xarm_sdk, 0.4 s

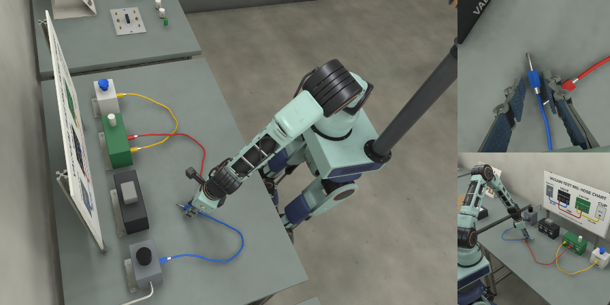R 521 132 27, 29 -18 -94, -54 -84 0, 30. Camera 641 589 1061, -24 -52 -82, -96 24 13
arm.set_servo_cartesian([521.1, 132.0, 27.2, -179.8, -19.9, -32.9])
arm.set_gripper_position(188)

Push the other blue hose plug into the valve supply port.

arm.set_servo_cartesian([521.1, 132.0, 27.3, -179.7, -20.0, -32.9])
arm.set_gripper_position(7)
